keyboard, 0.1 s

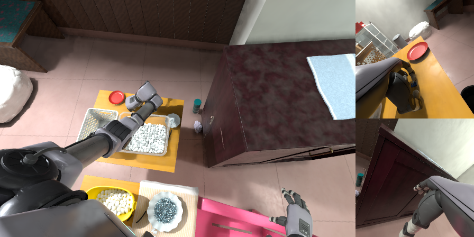R 379 685 -83, 9 97 22, 53 -24 82, 96, tips 15 -12 123, 26 105 124, 5 106 125, -16 106 122, -40 102 103. L -259 908 434, 0 100 0, 100 0 4, 13, tips 16 -27 108, 23 -66 110, 5 -43 74, -11 -40 66, -27 -38 60. Base. Head 38 69. Camera 905, 0 93 36, 100 0 0

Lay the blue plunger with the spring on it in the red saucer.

L> a3
